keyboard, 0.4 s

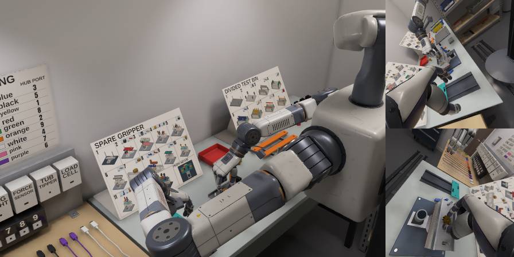R 120 961 1231, 1 100 -3, -87 0 -49, 11, tips 15 28 124, 15 63 125, 6 45 62, -10 43 56, -22 41 51. L -44 890 984, 0 100 0, -65 0 -76, 67, tips 15 -6 125, 24 -88 126, 6 -88 125, -10 -40 66, -21 -39 59. Base. Camera 1059, 0 50 87, 100 0 0

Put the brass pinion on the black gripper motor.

R> r1 x1 thumb -1 -14 3 index -2 14 4
